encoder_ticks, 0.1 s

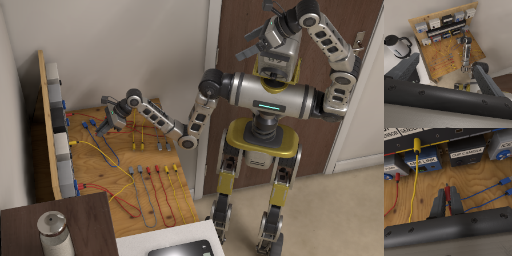R joints 4 11 80 123 14 -92 -17, 183 -638 128, 38 -60 -71, -84 -54 0, 11. L joints 155 1 -85 37 -22 93 -25, 273 -103 735, 4 -75 -67, -99 6 -12, 110. Torso joints 473. Base. Camera 1516 1 1646, -69 -14 -71, -24 97 5
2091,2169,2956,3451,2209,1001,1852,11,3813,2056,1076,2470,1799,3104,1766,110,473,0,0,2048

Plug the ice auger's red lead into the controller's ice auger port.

2128,2157,2859,3525,2129,940,1916,0,3812,2056,1076,2470,1799,3103,1766,110,473,0,0,2048
